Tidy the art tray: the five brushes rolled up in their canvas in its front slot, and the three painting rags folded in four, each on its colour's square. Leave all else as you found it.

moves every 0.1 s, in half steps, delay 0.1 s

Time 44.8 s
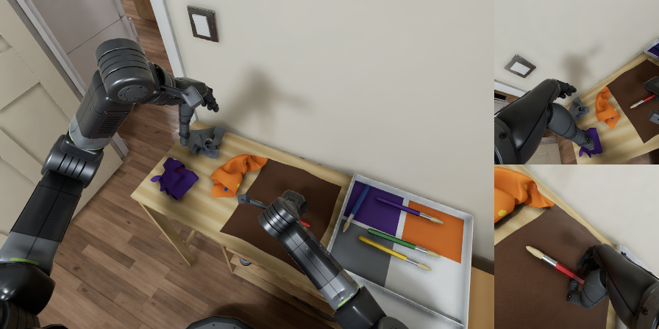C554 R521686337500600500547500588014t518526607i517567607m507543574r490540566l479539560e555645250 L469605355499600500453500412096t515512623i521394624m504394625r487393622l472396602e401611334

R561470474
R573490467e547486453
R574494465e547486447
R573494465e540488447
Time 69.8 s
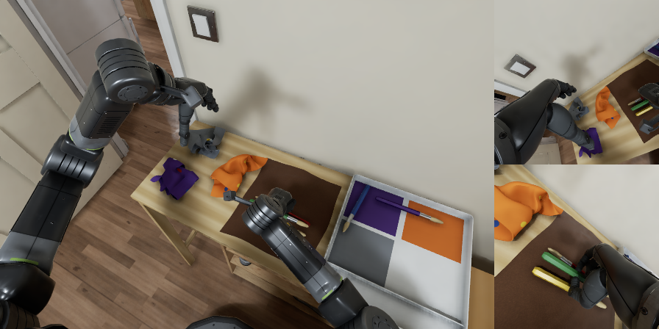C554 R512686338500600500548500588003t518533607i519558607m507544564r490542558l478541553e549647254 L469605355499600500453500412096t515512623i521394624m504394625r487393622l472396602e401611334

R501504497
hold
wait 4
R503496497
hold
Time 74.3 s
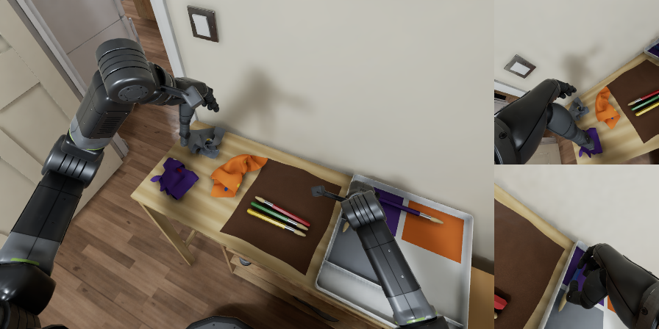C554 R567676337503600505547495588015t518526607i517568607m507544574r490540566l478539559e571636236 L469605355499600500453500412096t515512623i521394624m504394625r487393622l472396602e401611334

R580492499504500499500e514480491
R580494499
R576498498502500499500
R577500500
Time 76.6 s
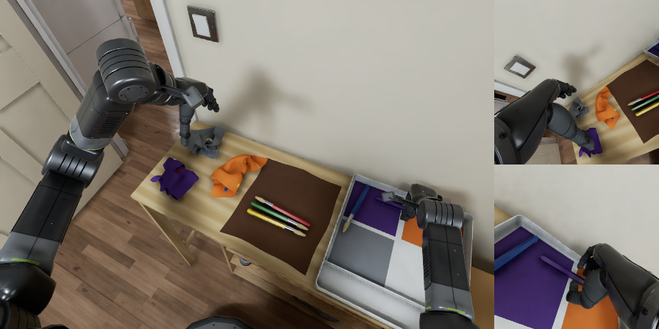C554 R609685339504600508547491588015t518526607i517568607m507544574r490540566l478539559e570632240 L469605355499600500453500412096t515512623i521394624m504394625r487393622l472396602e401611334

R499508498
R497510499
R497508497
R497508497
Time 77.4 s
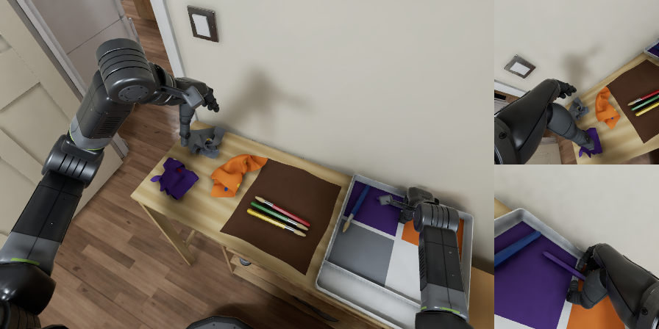C554 R609689339504600508547491588015t518526607i517568607m507544574r490540566l478539559e569634241 L469605355499600500453500412096t515512623i521394624m504394625r487393622l472396602e401611334

R497506499
R499504498
hold
hold
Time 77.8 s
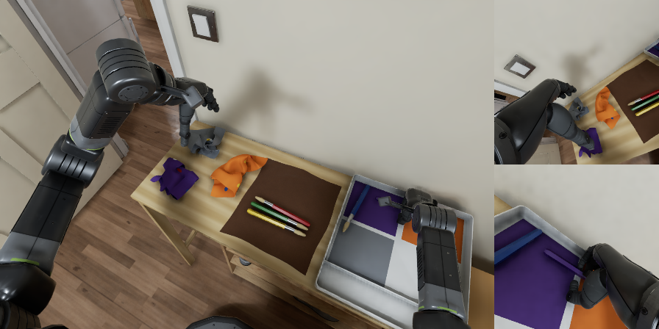C554 R609691339504600508547491588015t518526607i517568607m507544574r490540566l478539559e568635241 L469605354499600500453500412096t515512623i521394624m504394625r487393622l472396602e401611334

R499498498t499501500
hold
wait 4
R497498497496500501500t500499500
R496498495493500505500
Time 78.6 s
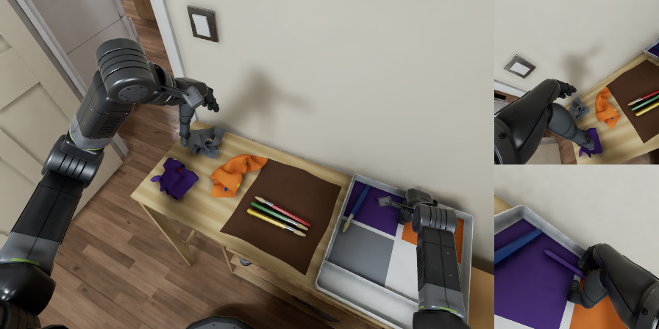C554 R609691339504600508547491588013t517527606i517568607m507544574r490540566l478539559e568635241 L469605355499600500453500412096t515512623i521394624m504394625r487393622l472396602e401611334

R496498495491500505500
R495498493491500505500
hold
hold
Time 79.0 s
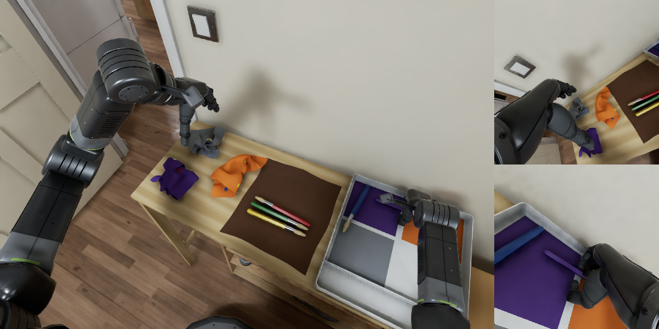C554 R608691338500600501547499588014t517526606i517568607m507544574r490540566l478539559e567633244 L469605355499600500453500412096t515512623i521394624m504394625r487393622l472396602e401611334

hold
hold
R499498498
hold
R497500499
hold
hold
R499500498t501500500
Ri500500501
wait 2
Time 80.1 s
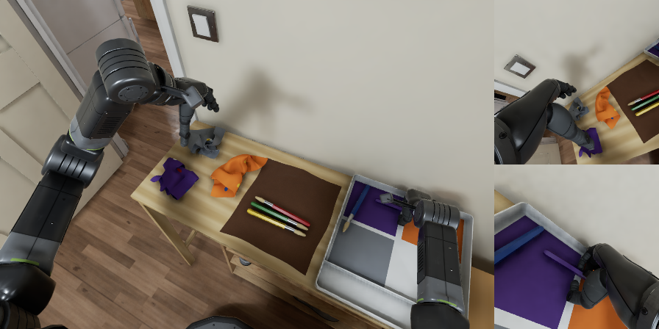C554 R608691338500600502547499588014t517526606i517567607m507544574r490540566l478539559e567633245 L469605355499600500453500412096t515512623i521394624m504394625r487393622l472396602e401611334

Rt500505500i500495500
hold
hold
Ri500496500
Rt500501501i500496501
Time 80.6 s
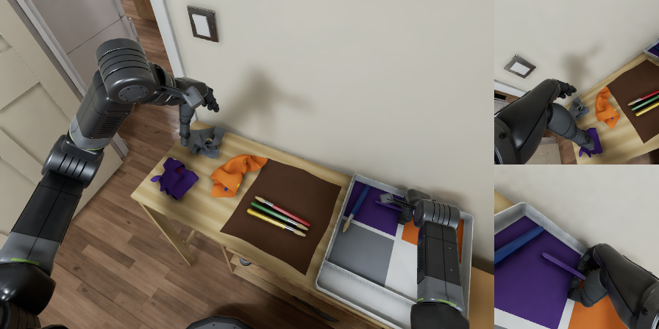C554 R608691338500600501547499588007t517531606i518563607m507544574r490540566l478539559e567633245 L469605355499600500453500412096t515512623i521394624m504394625r487393622l472396602e401611334

Rt500502501i500496501
Rt500503500i500496500
R499502496t500501499i500499499m500500499
Rt501502498i501497498m500500497r500500497l501501498
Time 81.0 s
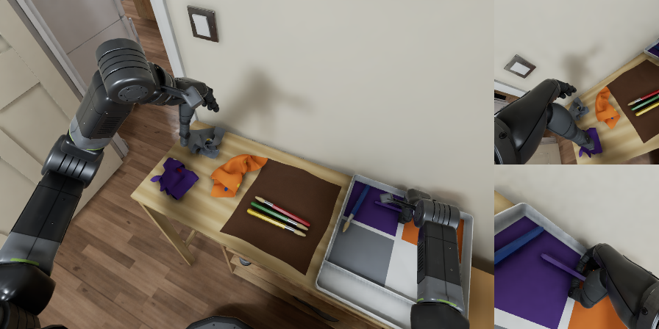C554 R608691338500600502547498588004t517532607i518559608m507544574r490540566l478539559e567633245 L469605355499600500453500412096t515512623i521394624m504394625r487393622l472396602e401611334

hold
R499500498t501503499i501496499m500500497r500500497l501501497
Rm500500497r500500497
Rm500500497r500500497l500500498
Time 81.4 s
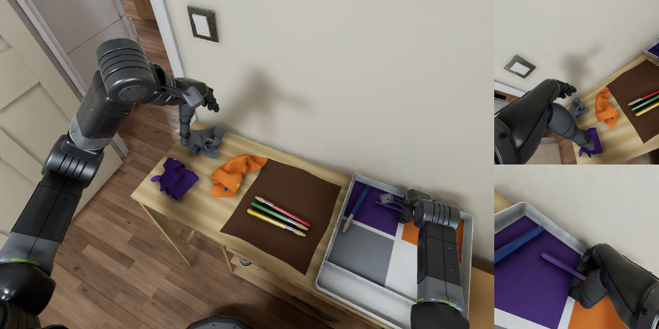C554 R609691338500600502547499588003t518533606i519559607m507544571r490540563l479540557e567633245 L469605355499600500453500412096t515512623i521394624m504394625r487393622l472396602e401611334

hold
Rm500500497r500500497l500500498
hold
Rm500500497r500501498l500501498
R497496497
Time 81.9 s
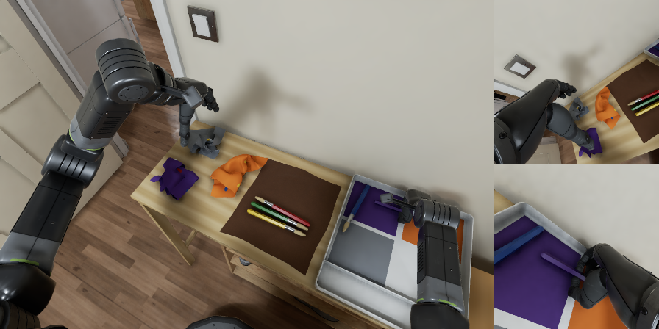C554 R609691338500600502547498588003t518533606i519559607m507544567r490540559l479540554e567633245 L469605355499600500453500412096t515512623i521394624m504394625r487393622l472396602e401611334

R497490497
R496484495m500501499r499501499l500501499
R496478495
R498480494
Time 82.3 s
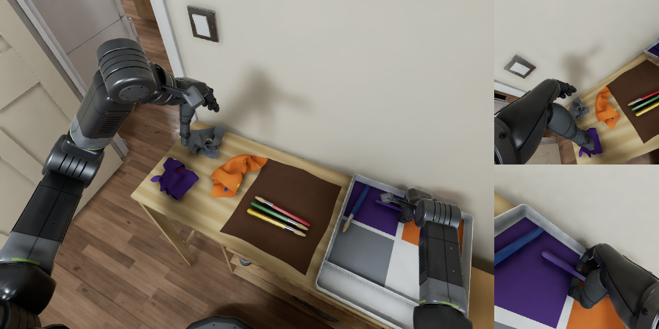C554 R608689338500600501547499588004t518533606i519559608m507544565r490542558l478541553e568633243 L470605355499600500453500412096t515512623i521394624m504394625r487393622l472396602e401611334

R499482496
R496482495
R496480495
R498480494
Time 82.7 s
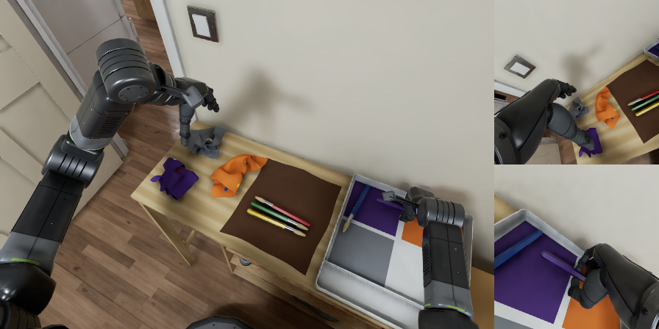C554 R608686337500600501547499588004t518533606i519559608m507545565r490542558l478541552e569632242 L469605355499600500453500412096t515512623i521394624m504394625r487393622l472396602e401611334

R499478496
R498482494
R496484495
R496488495
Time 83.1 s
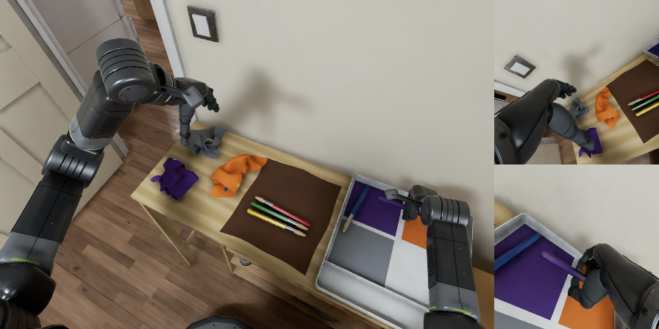C554 R608682336500600501547499588004t518533606i519559608m507545565r490542558l478541552e571631240 L469605355499600500453500412096t515512623i521394624m504394625r487393622l472396602e401611334

hold
hold
hold
R485490499498500501500
R470480498
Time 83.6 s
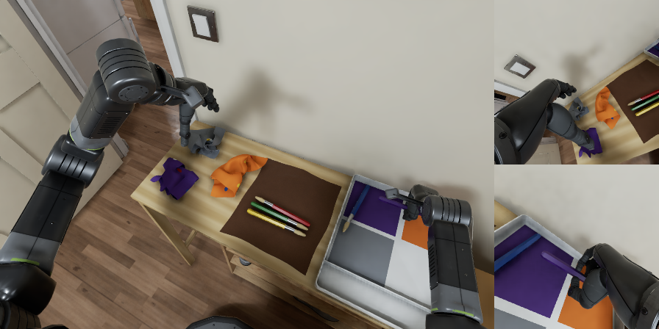C554 R608681336500600501547499588004t518533606i519559608m507545565r490542558l478541552e571631239 L469605355499600500453500412096t515512623i521394624m504394625r487393622l472396602e401611334

R456474495
R444474493
R437482495498498501500
R435490498
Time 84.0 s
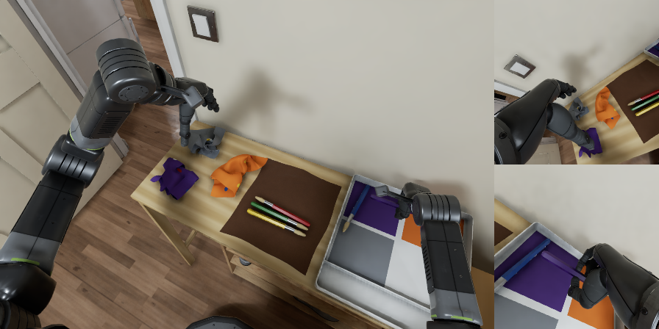C554 R599677335500600501547499588004t518533606i519559608m507545565r490542558l478541552e573631236 L469605355499600500453500412096t515512623i521394624m504394625r487393622l472396602e401611334

R434496498
R432498499e499506496
R431498497e498504501
R431498497
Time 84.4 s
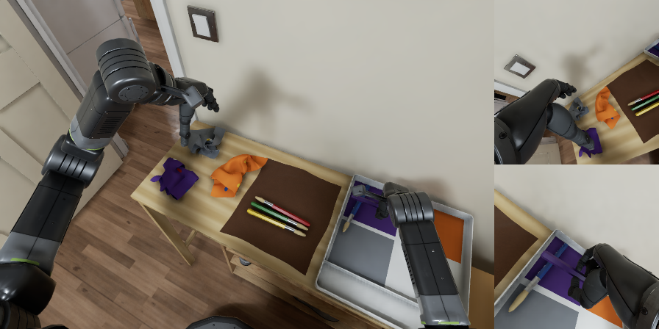C554 R585676335500600500546500589004t518533606i519559608m507545565r490542558l478541552e573633234 L469605355499600500453500412096t515512623i521394624m504394625r487393622l472396602e401611334

R432498499500500500500
R434498498
R434496498
R435496498
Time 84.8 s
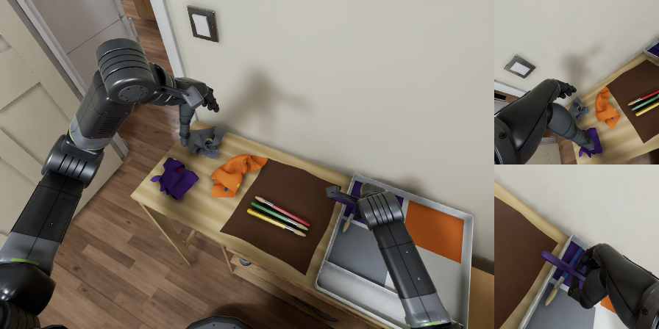C554 R570676335500600500546500589004t518533606i519559608m507545565r490542558l478541552e572635235 L469605355499600500453500412096t515512623i521394624m504394625r487393622l472396602e401611334

R434496498
R434498498
R433500497
R431500497e486506520
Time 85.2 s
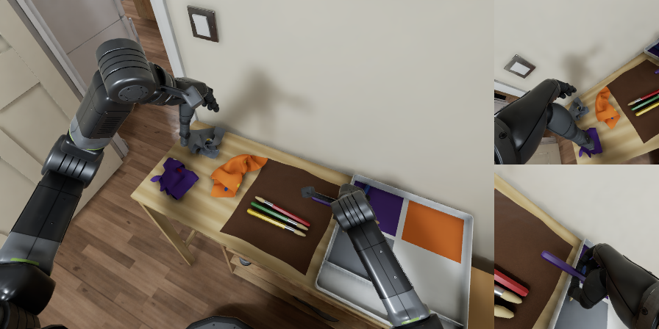C554 R556676335500600500547500589004t518533606i519559608m507545565r490542558l478541552e569638238 L469605355499600500453500412096t515512623i521394624m504394625r487393622l472396602e401611334

R433498497
R433496497
R433498497
R432498495
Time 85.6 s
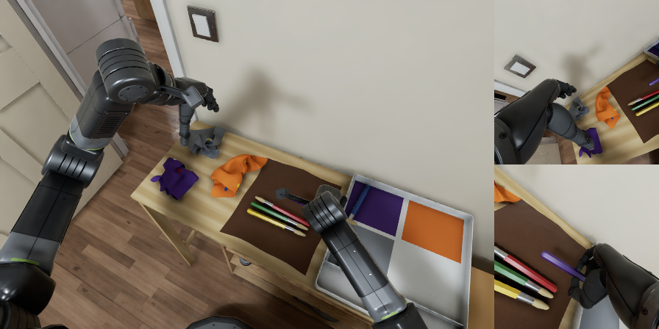C554 R542676334500600500546500589004t518533606i519559608m507545565r490542558l478541552e565640242 L469605355499600500453500412096t515512623i521394624m504394625r487393622l472396602e401611334

R435498496
R437498497
R436500500
R434502500e470506528
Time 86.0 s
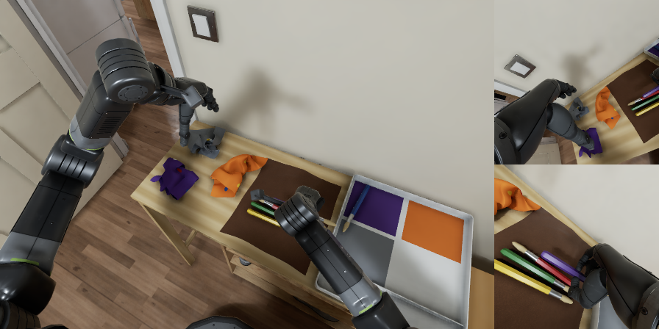C554 R527676334500600500546500589004t518533606i519559608m507545565r490542558l478541552e560642247 L469605355499600500453500412096t515512623i521394624m504394625r487393622l472396602e401611334

R436512506e466506529
R444522510
R460534508
R479540506
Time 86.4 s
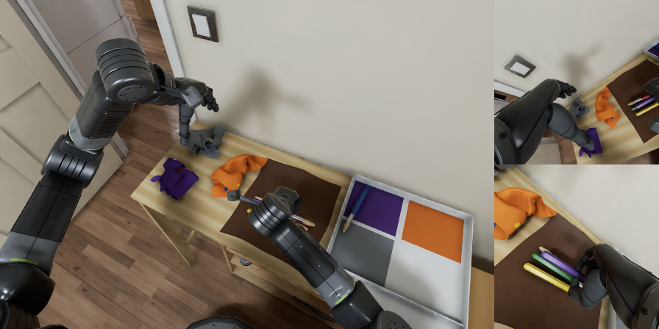C554 R514679335500600500546500589004t518533606i519559608m507545565r490542558l478541552e553644253 L469605355499600500453500412096t515512623i521394624m504394625r487393622l472396602e401611334

R492536503
R497526499
R501514497
hold
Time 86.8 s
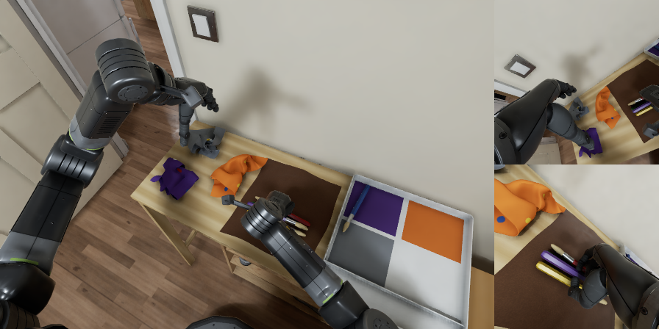C554 R511687336500600500546500589004t518533606i519559608m507545565r490542558l478541552e549648253 L469605355499600500453500412096t515512623i521394624m504394625r487393622l472396602e401611334

R501498497
Rt499502499
hold
Rt500501500i500499500
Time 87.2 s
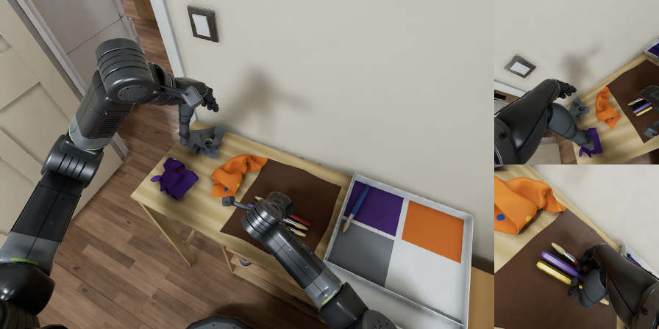C554 R511688336500600500546500589004t518533606i519559608m507545565r490542558l478541552e549648252 L469605355500600500453500412096t515512623i521394624m504394625r487393622l472396602e401611334

Rt501499500i500501500
Rt501498500
Rt500498499i500502499
Rt500497500i500503500
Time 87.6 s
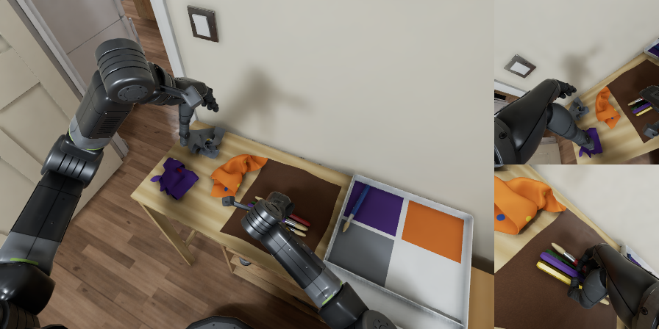C554 R511688336500600500546500589006t518532606i519560608m507545565r490542558l478541552e549648252 L469605355499600500453500412096t515512623i521394624m504394625r487393622l472396602e401611334

Rt499495501i499507500m500499505r500499504l501498503
Rt499496500m500500506l500499503
Ri499504500m500500506
Rm500500505r500500502l500500502
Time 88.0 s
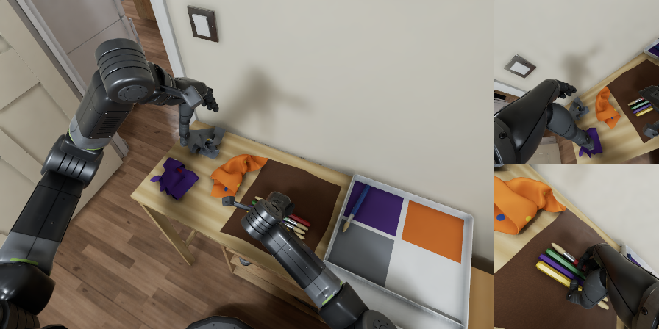C554 R511688336500600500546500589014t517527607i518567608m507544569r490541561l478540555e549648252 L469605355499600500453500412096t515512623i521394624m504394625r487393622l472396602e401611334

Rr500500502
Rm500499503l500500502
Rr500500502
R499496498r500500502l500500502
Rr500500502
hold
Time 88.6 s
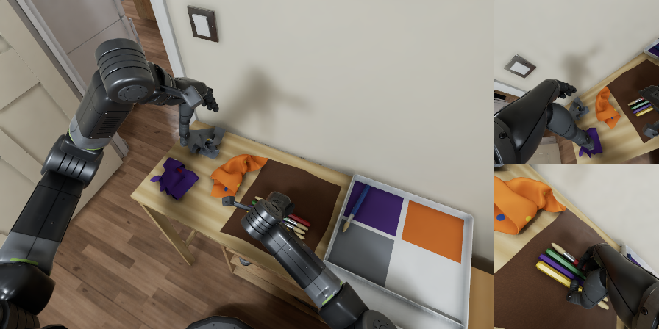C554 R511688336500600500546500589014t517526606i517567608m507543574r490541565l478540558e549648253 L469605355499600500453500412096t515512623i521394624m504394625r487393622l472396602e401611334

Rr500499501l501499501
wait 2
R501498497
R503500497
hold
R501498497
hold
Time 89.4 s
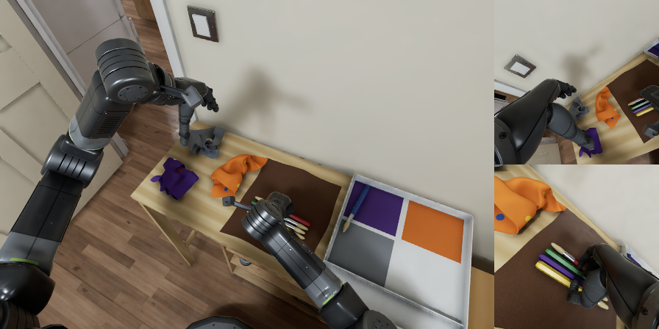C554 R511688336500600500546500589014t517526606i517567608m507543574r490540566l479539559e549648252 L469605355499600500453500412096t515512623i521394624m504394625r487393622l472396602e401611334

hold
R499478498
R504460499
R515452501501492497500
R530456502501482496500e532470495
